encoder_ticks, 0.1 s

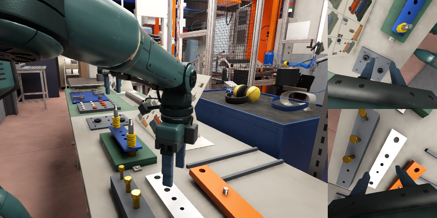R joints 106 56 -120 97 -83 73 87, 472 -318 83, 0 0 -100, 76 65 0, 70. L joints 109 45 -106 100 103 -86 -23, 468 205 181, 0 0 -100, -97 -25 0, 40. Torso joints 419. Base. Camera 258 -681 337, 44 86 -25, 89 -45 1
3259,2688,680,3153,1108,2875,3034,70,3292,2557,847,3188,3221,1072,1792,40,419,0,0,2048

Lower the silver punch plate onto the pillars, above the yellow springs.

3253,2689,677,3147,1105,2867,3244,70,3279,2603,839,3175,3200,1072,1735,40,419,0,0,2048
